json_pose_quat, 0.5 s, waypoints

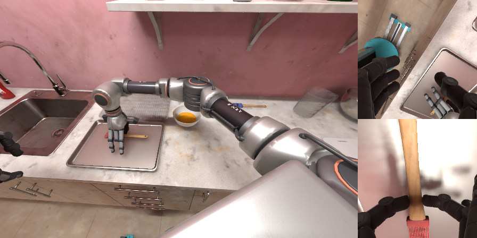R 572 58 95, -7 4 -100, -88 46 8, 15, tips 0 -19 129, 23 89 140, 0 14 131, -23 78 145. L 430 300 292, 1 1 -100, 100 -2 1, 53, tips 0 36 145, 23 -35 146, 0 -35 146, -23 -35 146. Base. Head -24 46. Camera 124 -32 603, 64 -28 -72, -41 -91 0
{"right": {"position": [0.572, 0.058, 0.095], "rotation": [0.020, 0.516, -0.856, -0.036], "gripper": 0.015, "thumb": [0.000, -0.019, 0.129], "index": [0.023, 0.089, 0.140], "middle": [0.000, 0.014, 0.131], "ring": [-0.023, 0.078, 0.145]}, "left": {"position": [0.430, 0.300, 0.292], "rotation": [0.001, -0.715, -0.699, -0.005], "gripper": 0.053, "thumb": [0.000, 0.036, 0.145], "index": [0.023, -0.035, 0.146], "middle": [0.000, -0.035, 0.146], "ring": [-0.023, -0.035, 0.146]}, "base": [0.000, 0.000, 0.000], "head": [-0.420, 0.800]}

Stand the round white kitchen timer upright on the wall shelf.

{"right": {"position": [0.572, 0.058, 0.092], "gripper": 0.001, "thumb": [0.000, -0.015, 0.127], "index": [0.023, 0.088, 0.140], "middle": [0.000, 0.008, 0.128]}, "left": {"position": [0.429, 0.301, 0.288], "rotation": [0.000, -0.708, -0.706, -0.002], "gripper": 0.054, "index": [0.023, -0.034, 0.146], "middle": [0.000, -0.036, 0.147], "ring": [-0.023, -0.035, 0.147]}, "head": [-0.417, 0.799]}
